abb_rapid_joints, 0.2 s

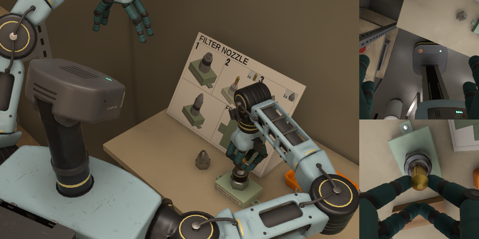R joints 92 53 -82 106 -89 98 -86, 470 -214 134, 4 -1 -100, 76 -65 4, 13, tips 18 -14 130, 19 15 130, -19 5 127, -19 -5 127. L joints 148 9 -129 45 -33 115 -61, 474 141 449, 0 0 -100, 0 -100 0, 112, tips 19 66 131, 19 -66 131, -19 -66 131, -19 66 131. Torso joints 659. Base. Camera -373 -413 992, 70 33 -64, 43 -90 0
T_ROB_R: MoveAbsJ [92.2,52.5,-82.4,106.3,-88.6,97.8,-85.9], vmax, fine, tool0;
T_ROB_R: g_MoveTo 12.5;
T_ROB_R: Set_thumb [18.3,-13.7,129.7];
T_ROB_R: Set_index [18.6,15.0,130.5];
T_ROB_R: Set_middle [-18.6,4.7,126.6];
T_ROB_R: Set_ring [-18.6,-4.9,126.7];
T_ROB_L: MoveAbsJ [147.8,8.9,-128.8,45.1,-33.4,115.1,-61.1], vmax, fine, tool0;
T_ROB_L: g_MoveTo 111.7;
T_ROB_L: Set_thumb [18.6,66.1,131.0];
T_ROB_L: Set_index [18.6,-66.1,131.0];
T_ROB_L: Set_middle [-18.6,-66.1,131.0];
T_ROB_L: Set_ring [-18.6,66.1,131.0];
Set_torso [658.8];
Set_base [0.0,0.0,0.0];

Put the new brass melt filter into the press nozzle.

T_ROB_R: MoveAbsJ [92.0,52.9,-83.3,106.7,-89.0,96.6,-85.9], vmax, fine, tool0;
T_ROB_R: g_MoveTo 0.0;
T_ROB_R: Set_thumb [18.3,11.4,116.6];
T_ROB_R: Set_index [18.6,-24.9,101.5];
T_ROB_R: Set_middle [-18.6,-22.3,106.6];
T_ROB_R: Set_ring [-18.6,22.6,107.2];
T_ROB_L: MoveAbsJ [147.8,8.9,-128.8,45.2,-33.4,115.1,-61.1], vmax, fine, tool0;
Set_base [-0.1,0.0,0.0];
